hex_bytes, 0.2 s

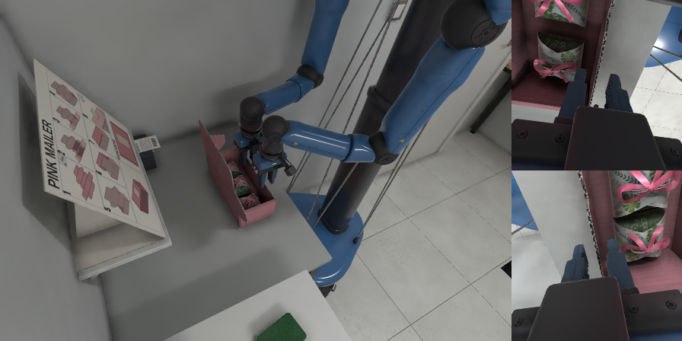R 35 793 759, 0 100 0, -89 0 -46, 26. L 95 767 641, 0 100 0, 88 0 47, 27. Base. Camera 875, 6 75 66, 100 -8 0

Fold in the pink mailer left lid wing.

7FD7F9828800800800FFF7797A970B819833642FFF800800800
